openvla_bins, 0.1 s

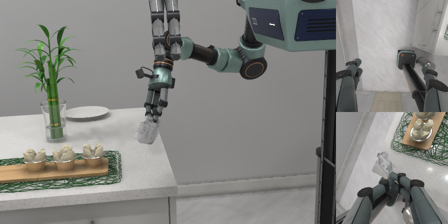R -39 16 1364, -15 96 -21, -52 10 84, 0, tips 0 -3 145, 12 2 146, -12 3 147. L -9 -107 735, 4 97 25, -12 -25 96, 126, tips 0 75 145, 12 -74 147, -12 -74 147. Camera 1415, -4 -97 -25

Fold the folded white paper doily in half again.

128 129 125 118 130 119 0 128 128 128 128 128 128 128 128 128 128 128 128 128 128 128 255 128 128 128 128 128 128 128 128 128
